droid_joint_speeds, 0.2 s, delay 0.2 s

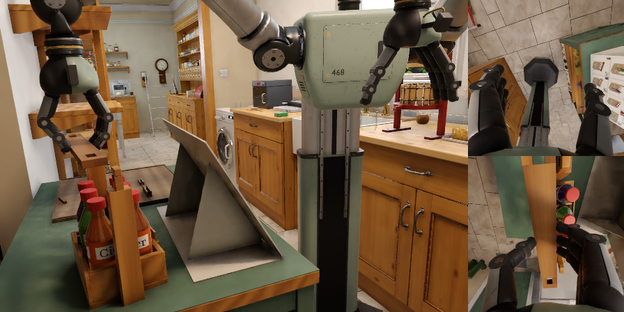R joints -36 141 -14 70 -39 57 -10, 510 -647 1122, 0 1 -100, -49 87 1, 31, tips 0 -25 145, 23 24 146, 0 24 146, -23 24 147. L joints 128 3 -105 90 -77 37 -94, 484 -42 1175, 0 0 -100, 0 -100 0, 126, tips 0 76 145, 23 -74 147, 0 -74 147, -23 -74 147. Torso joints 781. Base. Camera 1130 -383 1227, -97 2 -23, 3 100 -5

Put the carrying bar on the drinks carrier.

[0.10, -0.13, 0.21, 0.18, -0.31, -0.23, -0.10, 0.87, 0.000, 0.000, 0.000, 0.000, 0.000, 0.000, 0.000, 0.000, 0.000, 0.000, 0.000, 0.000, -0.01, -0.02, -0.01, -0.02, 0.00, 0.00, -0.01, 0.00, 0.000, 0.000, 0.000, 0.000, 0.000, 0.000, 0.000, 0.000, 0.000, 0.000, 0.000, 0.000, 0.002, 0.000, 0.000, 0.00]
